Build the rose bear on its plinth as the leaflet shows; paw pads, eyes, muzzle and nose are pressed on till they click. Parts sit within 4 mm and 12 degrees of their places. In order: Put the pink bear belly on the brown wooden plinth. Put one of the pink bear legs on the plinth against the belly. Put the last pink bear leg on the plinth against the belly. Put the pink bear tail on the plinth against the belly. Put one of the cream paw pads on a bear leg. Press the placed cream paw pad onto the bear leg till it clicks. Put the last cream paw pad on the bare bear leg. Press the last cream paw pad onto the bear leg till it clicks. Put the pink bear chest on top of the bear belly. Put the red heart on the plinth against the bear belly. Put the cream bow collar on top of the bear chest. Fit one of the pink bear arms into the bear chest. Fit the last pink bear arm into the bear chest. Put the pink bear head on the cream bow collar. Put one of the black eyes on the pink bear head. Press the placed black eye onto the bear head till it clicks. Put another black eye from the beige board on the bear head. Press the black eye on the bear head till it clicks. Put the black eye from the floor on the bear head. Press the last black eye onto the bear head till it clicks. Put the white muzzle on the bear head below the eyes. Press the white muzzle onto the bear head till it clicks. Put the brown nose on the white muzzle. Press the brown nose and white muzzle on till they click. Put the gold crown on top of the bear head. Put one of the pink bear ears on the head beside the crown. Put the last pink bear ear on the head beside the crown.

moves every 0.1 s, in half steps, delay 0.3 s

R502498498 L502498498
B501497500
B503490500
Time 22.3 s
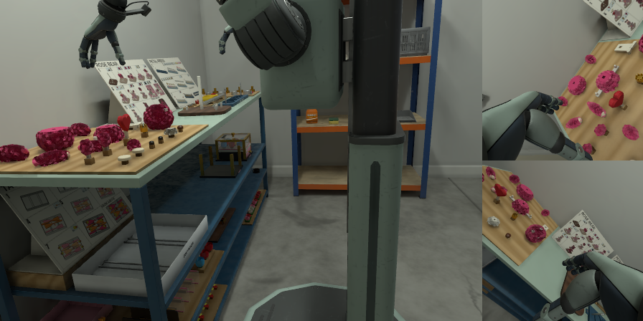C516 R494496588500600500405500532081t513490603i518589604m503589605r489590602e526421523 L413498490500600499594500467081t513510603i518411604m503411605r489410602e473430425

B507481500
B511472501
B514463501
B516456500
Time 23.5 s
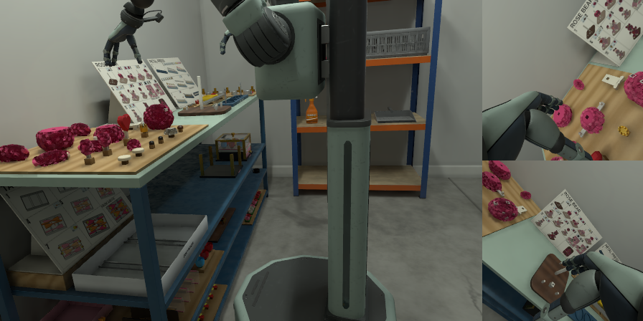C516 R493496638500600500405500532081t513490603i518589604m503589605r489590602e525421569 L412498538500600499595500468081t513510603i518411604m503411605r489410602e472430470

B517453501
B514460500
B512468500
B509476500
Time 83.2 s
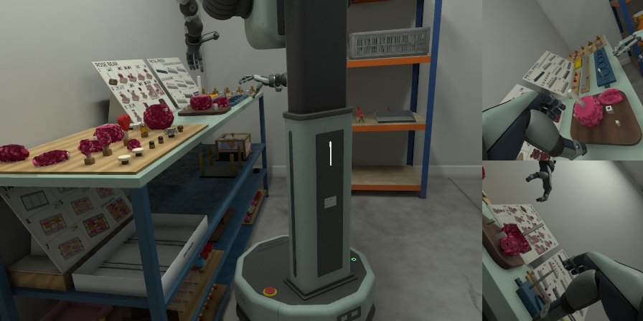C516 R505542707423562513437422497081t513490603i518589604m503589605r489590602e575501646 L454509641509597521544515412060t512497605i517425605m503424605r489424602e447406573

L438496450502466502500
L438496452500466502500
L438494452500464500500
L438492452502464500500
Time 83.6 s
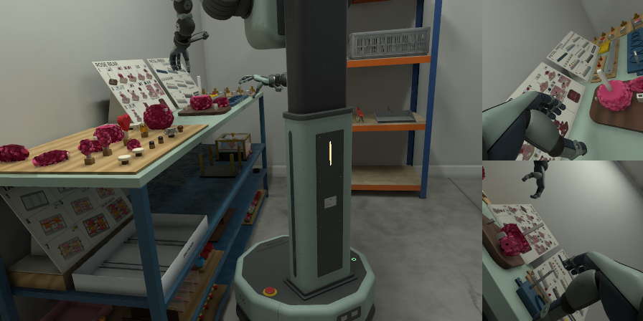C516 R505542707423562513437422497081t513490603i518589604m503589605r489590602e575501646 L439508630503597524566516427060t512497605i517425605m503424605r489424602e445404568

L438492450502466502500
L437496448500466502500
L439496448500464502500
L441496447502464502500
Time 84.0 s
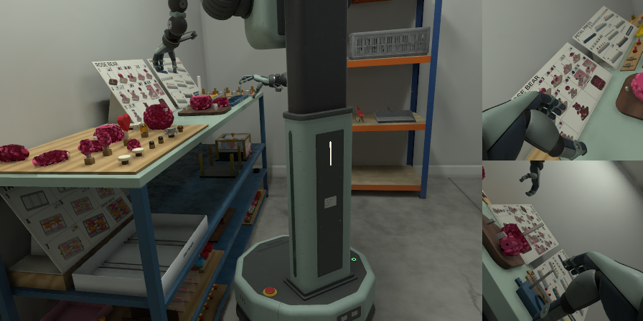C516 R505542707423562513437422497081t513490603i518589604m503589605r489590602e575501646 L425507620496597525584516448060t512497605i517425605m503424605r489424602e445402564

L443496447502466502500e492506492
L445498445500466502500e490508494
L447500438500464502500
L451500435501464504500
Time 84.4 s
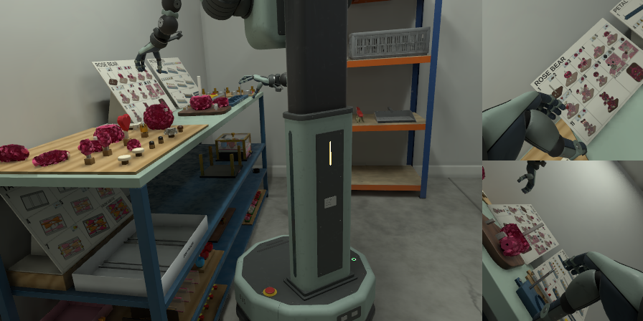C516 R505542707423562513437422497081t513490603i518589604m503589605r489590602e575501646 L411507608489596524594518472060t512497605i517425605m503424605r489424602e445402562

L454498432501466504500
L456498432501466504500
L456500430501464504500
L456502428501464504500
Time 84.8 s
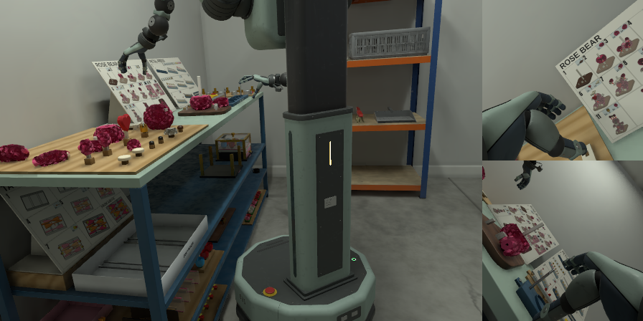C516 R505542707423562513437422497081t513490603i518589604m503589605r489590602e575501646 L398507595481596521598519499060t512497605i517425605m503424605r489424602e443403560

L456502428501466504500
L456502430501466506500
L456500430501466506500
L456500432501466504500
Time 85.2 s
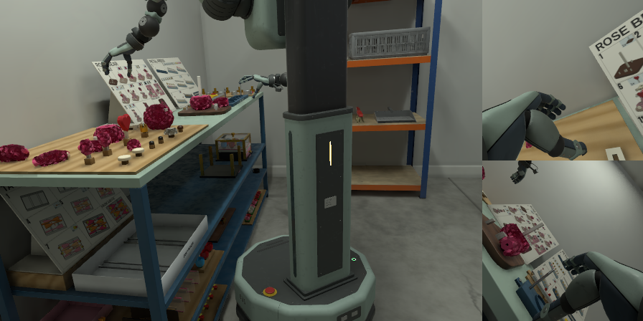C516 R505542707423562513437422497081t513490603i518589604m503589605r489590602e575501646 L388507579474595516594522525060t512497605i517425605m503424605r489424602e441404559

L458500431501464504500
L458502431501464504500
L456502432501466504500
L456502430501466504500e474526483
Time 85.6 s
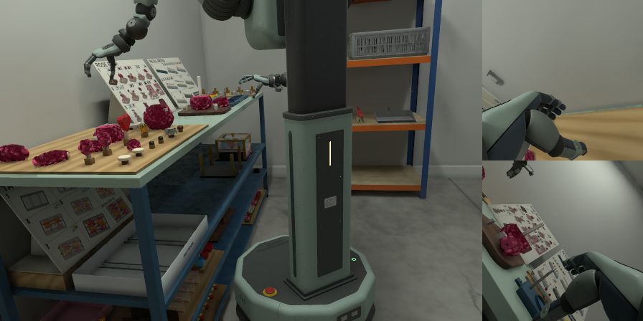C516 R505542707423562513437422497081t513490603i518589604m503589605r489590602e575501646 L378507564468594509584524549060t512497605i517425605m503424605r489424602e437407558

L456502428501468504500
L457504425501468504500
L457506424500468502500
L456508422500470502500
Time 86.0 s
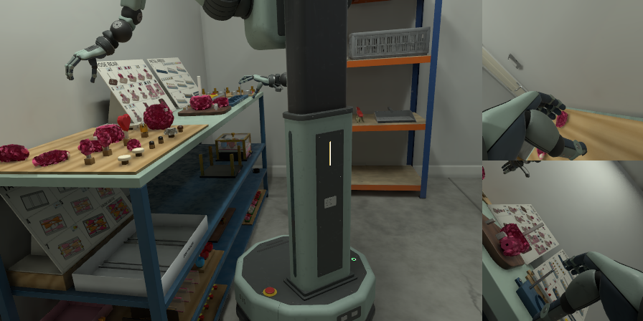C516 R505542707423562513437422497081t513490603i518589604m503589605r489590602e575501646 L367508548464593501567526570060t512497605i517425605m503424605r489424602e432412555

L456506422500472502500
L454506420500472502500
L453508418500472500500
L451510419500472500500
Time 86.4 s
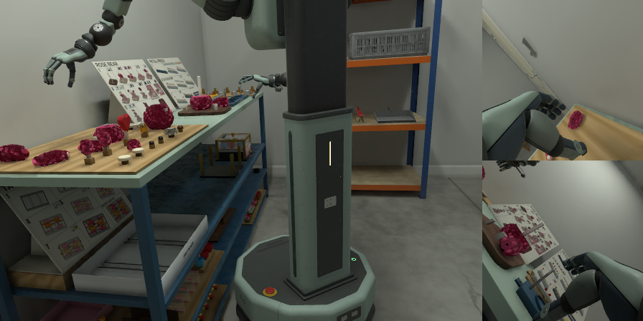C516 R505542707423562513437422497081t513490603i518589604m503589605r489590602e575501646 L357510531463593492548526584060t512497605i517425605m503424605r489424602e427419550

L453508416500472500500
L455506418500474500500
L464502430498478502500
L473498444498484502500
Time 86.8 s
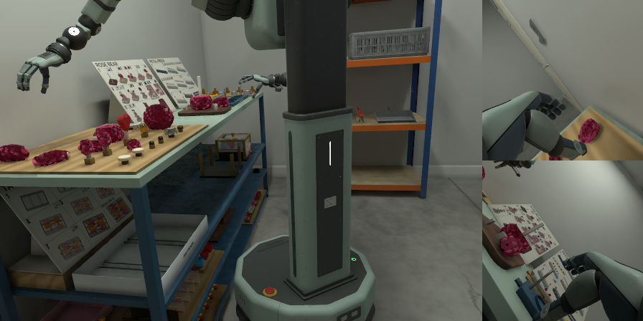C516 R505542707423562513437422497081t513490603i518589604m503589605r489590602e575501646 L346512513466593484528526592060t512497605i517425605m503424605r489424602e420430546

L483498461500488502500
L490500474500490502500
L494500481
L495498489500498500500
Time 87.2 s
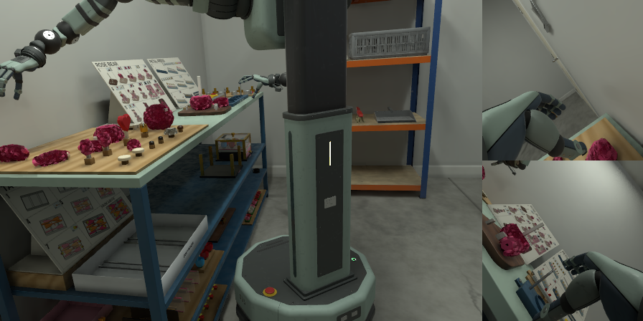C516 R505542707423562513437422497081t513490603i518589604m503589605r489590602e575501646 L337514497469593478512526596060t512497605i517425605m503424605r489424602e416445543

L499496494500498500500
hold
hold
hold
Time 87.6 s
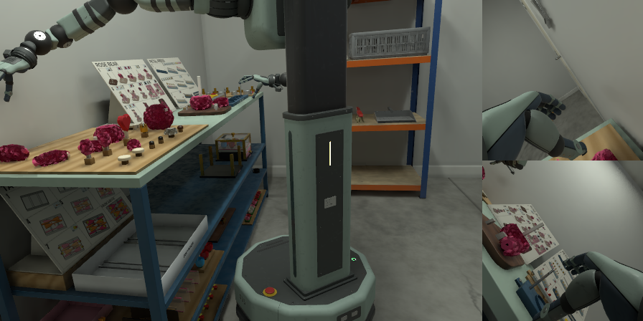C516 R505542707423562513437422497081t513490603i518589604m503589605r489590602e576501646 L335514492470593477507526596060t512497605i517425605m503424605r489424602e415453542

hold
L506498499
L506498501
hold
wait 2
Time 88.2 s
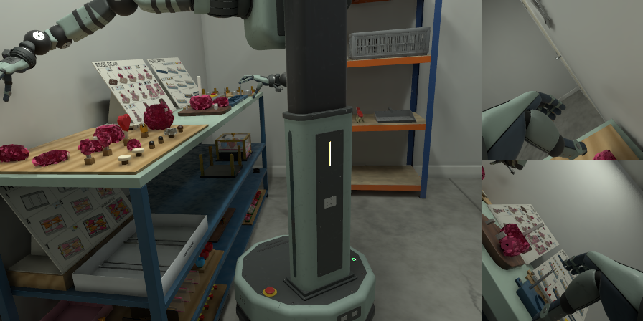C516 R505542707423562513437422497081t513490603i518589604m503589605r489590602e575501646 L335514492470593477506526596060t512497605i517425605m503424605r489424602e415453542

L504500499
L504504499
R503496497e497510503 L503510497e500518502
Re497518503 L503516497e500524502
Re493522504 L504522499e500528502
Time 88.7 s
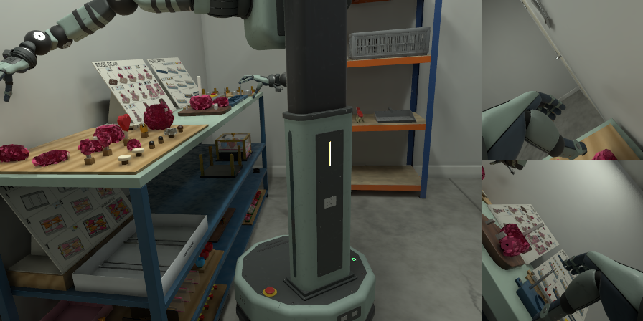C516 R505542707423562513437422497081t513490603i518589604m503589605r489590602e575501646 L335514492470593477506526596060t512497605i517425605m503424605r489424602e415453542

Re488526501 L504524501e500530502
Re485532497 L504526499e500534502
Re483534496 L504528499e500534502
Re485532495 L504526499e500532502
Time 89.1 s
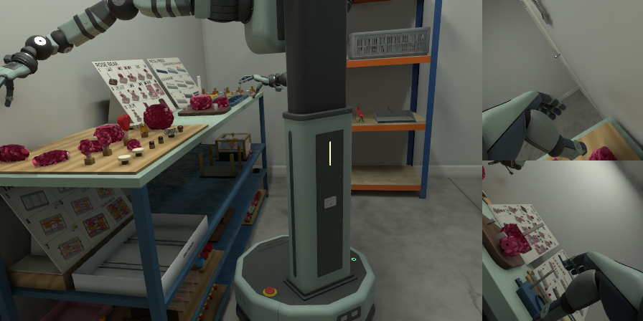C516 R505542707423562513437422497081t513490603i518589604m503589605r489590602e575505647 L335519492470593477506526596060t512497605i517425605m503424605r489424602e415457542

R502498498500500500500e496524501 L504524499e500530502
Re510514508 L504518499e500526502
L504512499
Re510500508 L504506499e501512504
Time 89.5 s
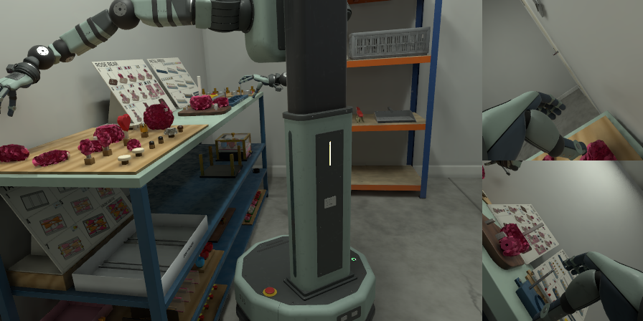C516 R505541707423562513437423497081t513490603i518589604m503589605r489590602e571512645 L335525492470593477506526596060t512497605i517425605m503424605r489424602e415464542

hold
hold
hold
hold
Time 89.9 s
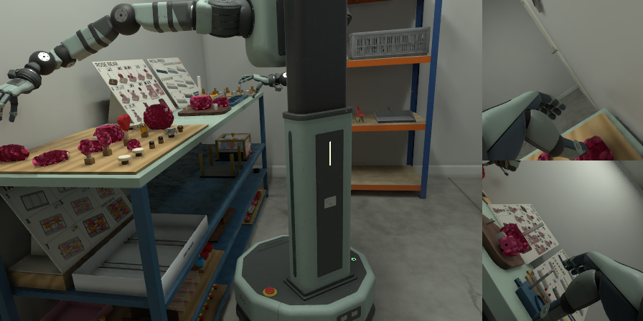C516 R505541707423562513437423497081t513490603i518589604m503589605r489590602e573514647 L335529492470593477506526596060t512497605i517425605m503424605r489424602e415467542

L504506499t500502500i500497500m500497500r500497500
L506516499t500506500i500493500m500493500r500493500
L506526499t500506500
L506532499
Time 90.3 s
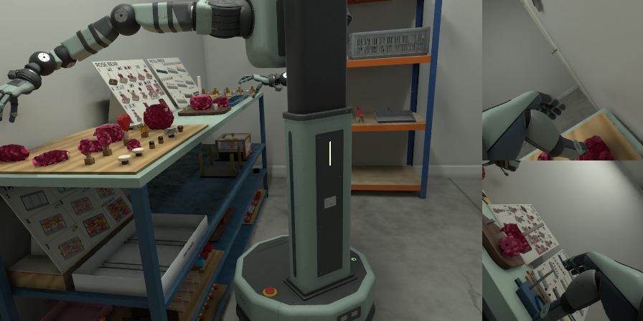C516 R505541707423562513437423497081t513490603i518589604m503589605r489590602e573515647 L335529492470593477506526596060t512497605i517425605m503424605r489424602e415468542

L506536499
L505538497500500502500
L504540499
L504540499
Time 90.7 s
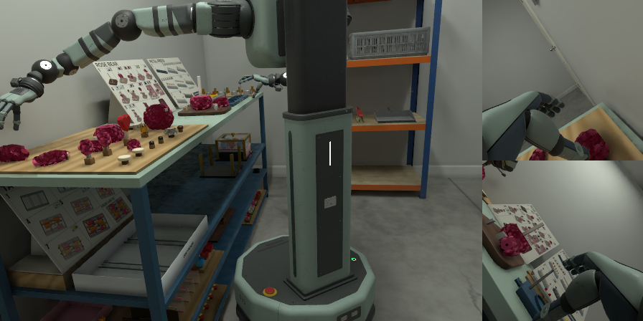C516 R505542707423562513437423497081t513490603i518589604m503589605r489590602e573515647 L335536492470593477506526596073t512504604i517418605m503418605r489417602e415472543

L502540500
L502540500
L502532500
L504522499
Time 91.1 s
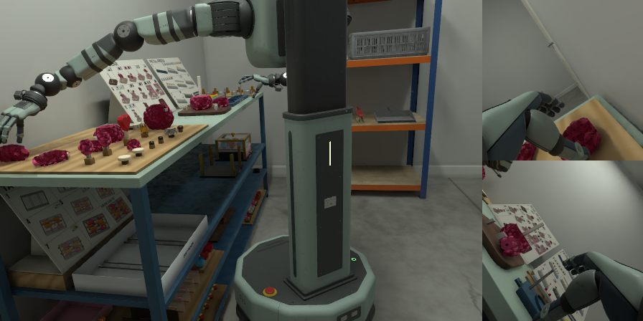C516 R505542707423562513437423497081t513490603i518589604m503589605r489590602e573515647 L335545492469592477506526596073t512504604i517418605m503418605r489417602e415480543

L504512499
L504508499
hold
hold
